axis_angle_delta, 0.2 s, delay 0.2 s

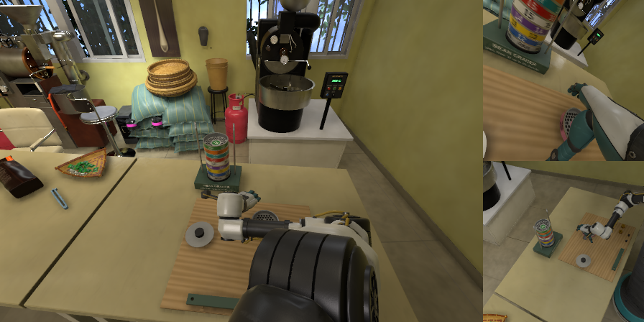R 268 -525 85, 0 -7 -100, 5 -100 7, 96, tips 16 -30 113, 21 122 113, 4 123 115, -13 123 111, -28 118 92. Base. Head -62 38. Camera 33 -80 748, 37 -69 -62, -88 -47 0

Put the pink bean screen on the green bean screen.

position: -0.2 -0.1 0.0; rotation: 0.62 -0.78 0.00 0.5; thumb: 0.0 0.0 0.0; index: 0.0 0.1 0.0; middle: 0.0 0.0 0.0; ring: 0.0 0.0 0.0; little: 0.0 0.1 -0.1
base: -5.3 -2.0 0.0
head: 0.1 -0.1
